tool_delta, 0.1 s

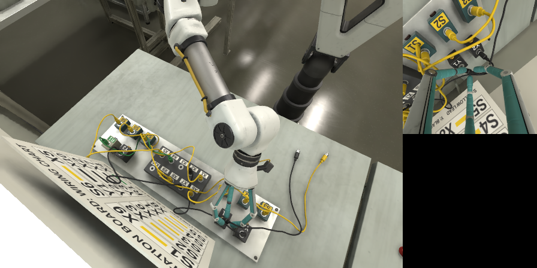R 61 592 36, -16 80 -57, -10 -59 -80, 18, tips 0 -16 199, 15 8 199, -12 7 200. Base. Camera 688, -2 89 46, 100 2 0

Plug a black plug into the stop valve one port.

R500500500500500500498t500499500i497499501m502498500
